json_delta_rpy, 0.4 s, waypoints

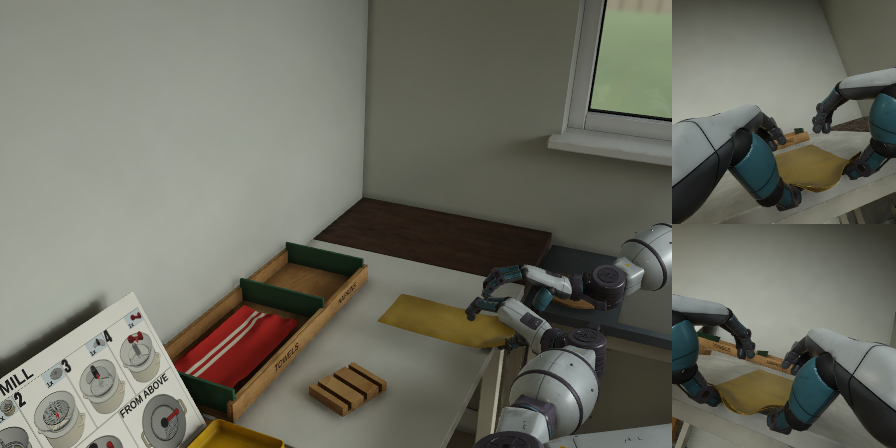R 728 -215 888, 63 42 -65, 71 4 71, 75, tips 22 10 153, 30 106 155, 5 105 154. L 723 -111 887, 67 -36 -65, -71 -4 -71, 76, tips 22 -9 153, 30 -107 155, 6 -105 154. Base. Camera 339 1370 1803, 43 -81 -41, -88 -48 1

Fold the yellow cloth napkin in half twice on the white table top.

{"right": {"position": {"x": -4.1, "y": -0.5, "z": -4.1}, "rotation": {"roll": 0.0, "pitch": 0.9, "yaw": -0.2}, "grip": 0.52, "thumb": {"thumb_x": 0.0, "thumb_y": 6.5, "thumb_z": 0.0}, "index": {"index_x": 0.0, "index_y": -7.6, "index_z": 0.0}, "middle": {"middle_x": 0.0, "middle_y": -8.2, "middle_z": 0.0}}, "left": {"position": {"x": -4.6, "y": -0.8, "z": -3.5}, "grip": 0.53, "thumb": {"thumb_x": 0.0, "thumb_y": -6.4, "thumb_z": 0.0}, "index": {"index_x": 0.0, "index_y": 8.1, "index_z": 0.0}, "middle": {"middle_x": 0.0, "middle_y": 8.2, "middle_z": 0.0}}, "base": {"forward": 0.5, "left": 0.1, "turn_left": 0.0}}
